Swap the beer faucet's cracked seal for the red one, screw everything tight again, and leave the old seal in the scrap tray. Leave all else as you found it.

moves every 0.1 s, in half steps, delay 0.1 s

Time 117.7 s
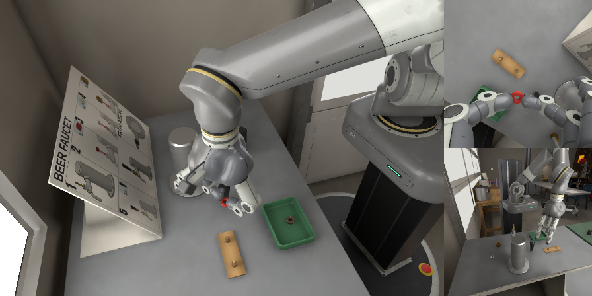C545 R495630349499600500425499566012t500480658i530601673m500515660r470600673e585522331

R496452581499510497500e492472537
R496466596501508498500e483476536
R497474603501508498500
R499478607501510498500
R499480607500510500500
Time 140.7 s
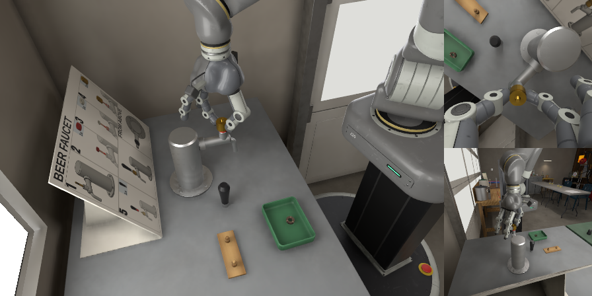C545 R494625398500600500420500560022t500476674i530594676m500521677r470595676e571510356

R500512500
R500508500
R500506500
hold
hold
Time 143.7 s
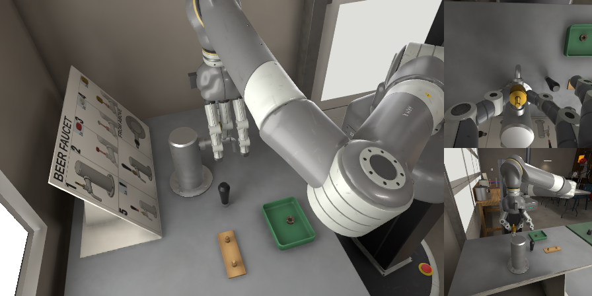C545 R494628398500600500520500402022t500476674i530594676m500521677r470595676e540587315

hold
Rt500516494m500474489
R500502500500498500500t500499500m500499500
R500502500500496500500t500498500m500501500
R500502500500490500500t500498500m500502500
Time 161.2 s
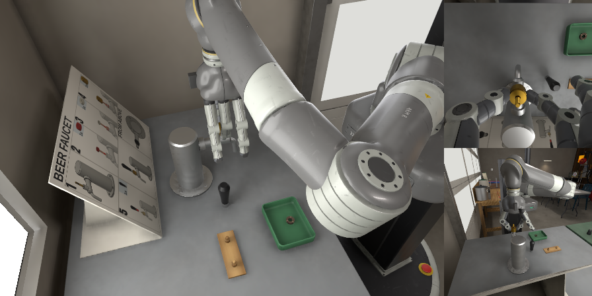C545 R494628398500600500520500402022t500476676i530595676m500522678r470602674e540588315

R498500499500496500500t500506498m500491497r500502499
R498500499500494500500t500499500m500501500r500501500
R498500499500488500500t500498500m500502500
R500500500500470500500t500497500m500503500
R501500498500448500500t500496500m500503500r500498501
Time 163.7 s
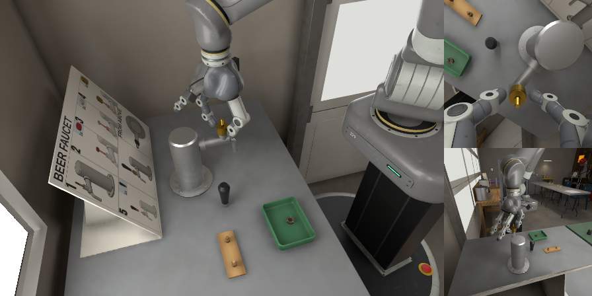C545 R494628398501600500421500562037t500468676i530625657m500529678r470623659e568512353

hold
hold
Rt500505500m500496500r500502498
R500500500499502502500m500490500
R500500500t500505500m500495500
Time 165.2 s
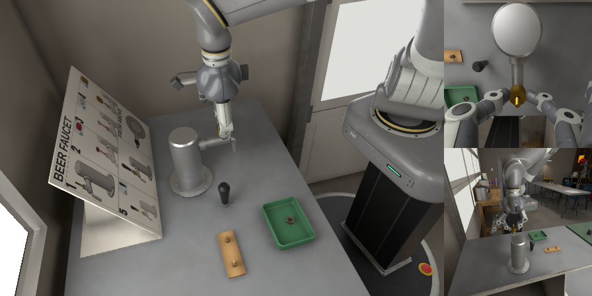C545 R494628398500600500502500600022t500476675i530610668m500521678r470609669e563525335

R502498501500606500500i500492505m500463481r500492504
R500498500500606500500i500492505r500493504e468578444
R501500498500604500500i500493504m500463482r500494503
R501498498498604499500i500496502r500494503
R501498498497606501500
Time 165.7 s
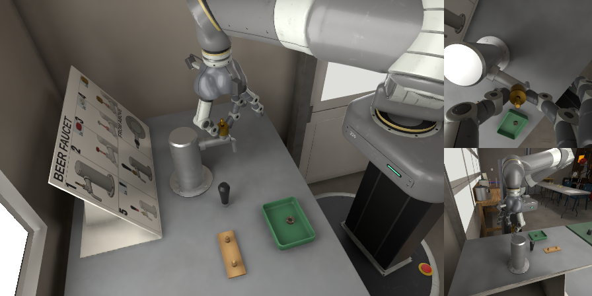C545 R494628398500600501580499559022t500476675i530600675m500521678r470600674e556543323

R501500498500606500500i500498501r500496501
R501500498500604500500
R500498500500604500500e469584482
R500498500500604500500
R498498499500606500500
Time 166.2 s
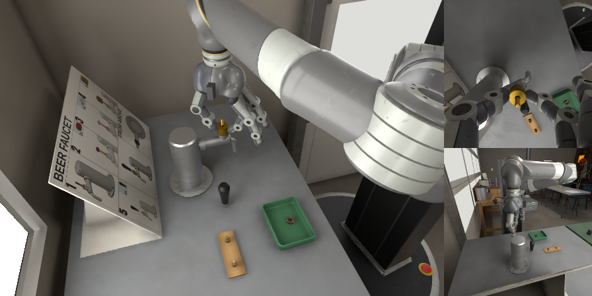C545 R494628398500600501589500454022t500476675i530598676m500521678r470594676e546570315

R498498499499606502500
R498498499499604502500
R498498499500598500500
R498498499500560500500t500523490i500499500m500464482
hold
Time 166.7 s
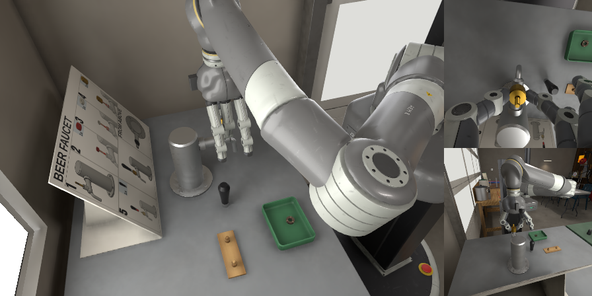C545 R494628398500600501521501402022t500475675i530597676m500521678r470594676e540588315

R499498502497502501500
Ri500498500
R498498499
Rt500518493i500499500m500471487
Rt500506498i500501500m500490497
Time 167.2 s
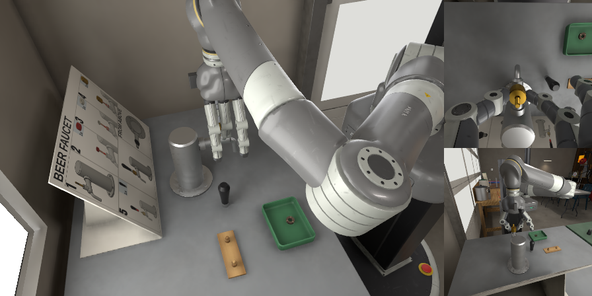C545 R494628398500600499519499402022t500475675i530594676m500521678r470594676e540587315

R498498499500496500500t500499500i500502500m500501500
R500498500500494500500t500498500m500502500
R500500500500488500500t500497500m500503500
R500500500501470498500t500497500m500503500
R500500500502448501500t500495500i500514492m500506500r500513493
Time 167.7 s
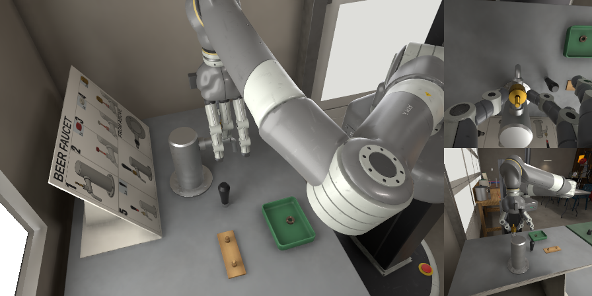C545 R494628398500600499526499404029t500472676i530596676m500524678r470594676e540586315

R502500501500424500500i500520488m500505500r500520489
R502500501500404500500t500498500i500520487m500503500r500518490
R499498502500396500500i500515489r500517489
R500498500502396501500i500509492r500511492
R500498500502396501500i500506495r500508494
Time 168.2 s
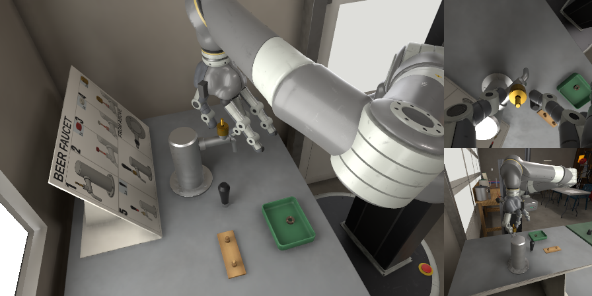C545 R494628398501600499589499454037t500468676i530620661m500529678r470619662e545571315

R502500501502396501500r500503497
R502500501500396500500
R500498500500396500500
R500498500502396501500
R500500500502396501500e531430535
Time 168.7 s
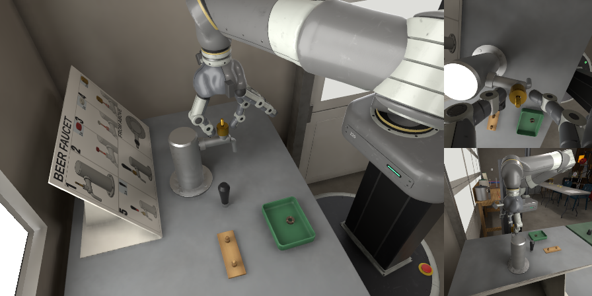C545 R494628398500600499586500551037t500468676i530624657m500529678r470624657e554548321

R500500500500396500500
R500498500500398500500
R500498500502398501500
R500498500502396501500
R500500500500396500500
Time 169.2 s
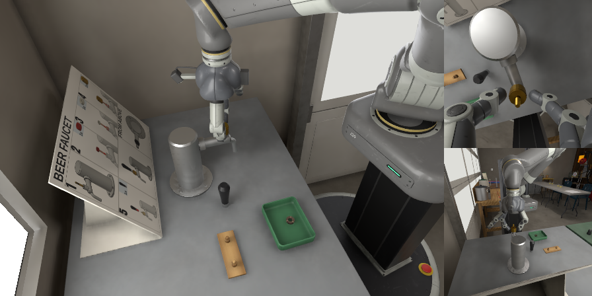C545 R494628398500600500503500600037t500468676i530624657m500529678r470624657e562528334

R499500502500396500500e523444567
R500498500500396500500
R499498497500404500500
R500498500500442500500
R500500500500482500500
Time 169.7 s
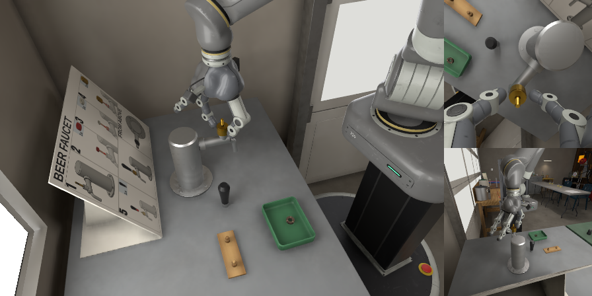C545 R494628398500600500420500560037t500468676i530624657m500529678r470624657e569511355

hold
R500500500
hold
hold
Rt500508500m500494500
Rt500510500
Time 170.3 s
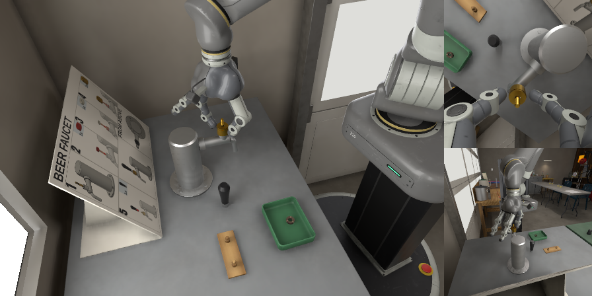C545 R494628398500600500420500559037t500468676i530624657m500529678r470624657e569511355

Rt500505500
R500500500500502500500t500499500m500494500
R499500502t500507498m500490497r500499501
R499500502500506500500t500520493i500496503m500472488r500494505
R500500500500524500500t500532486i500493506m500458477r500493506
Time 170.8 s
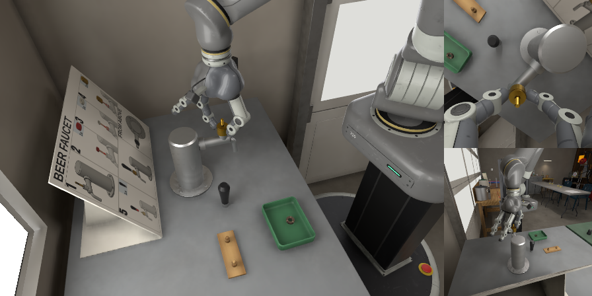C545 R494628398500600500420500560026t500473676i530624657m500523679r470624657e569511355

R500500500500544500500t500532485i500493506m500458476r500492506
R500500500502572501500t500530487i500492506m500459478r500492506e487534443
R501498503502594501500t500528488i500492506m500460479r500492506
R499498502500604500500t500527488i500492506m500461480r500492505e474560424
R501500503500606500500t500526489i500492505m500462481r500492505
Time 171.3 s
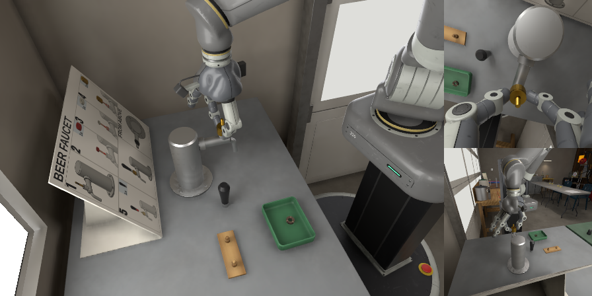C545 R494628398500600501462499592022t500476675i530614666m500522678r470613666e566518344

R502500501500606500500i500493505r500492505
R502498501500606500500i500495503m500463481r500492505
R502500501500606500500t500525489i500496502m500463482r500492505
R502500501500606500500i500500499r500494503
R502498501500604500500i500498501m500464482
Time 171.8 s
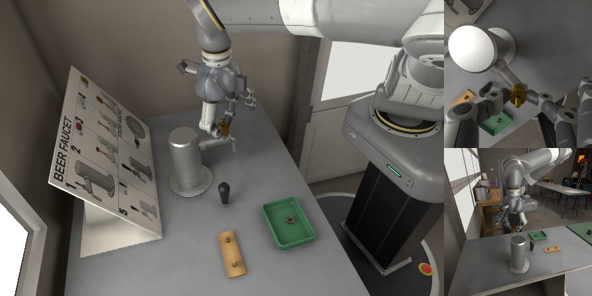C545 R494628398500600501567499574022t500476675i530603673m500522678r470600675e556542323

R500500500500604500500i500496502
R500500500500606500500i500494503r500498501e466584471
R500498500497606501500
R500500500497604501500i500497501r500498501
R500500500500604500500i500497501
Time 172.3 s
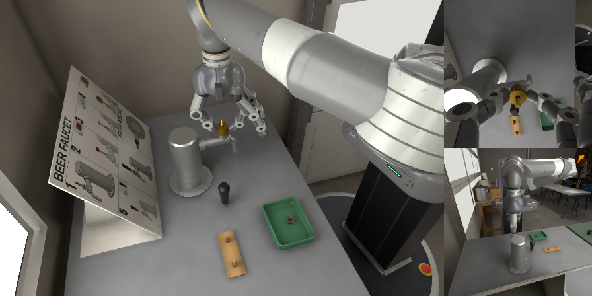C545 R494628398500600500600500492022t500476675i530599675m500522678r470596676e549560316

R500498500500606500500i500496501
R500498500500606500500
R498500499500604500500
R498500499500596500500
R498498499498560499500
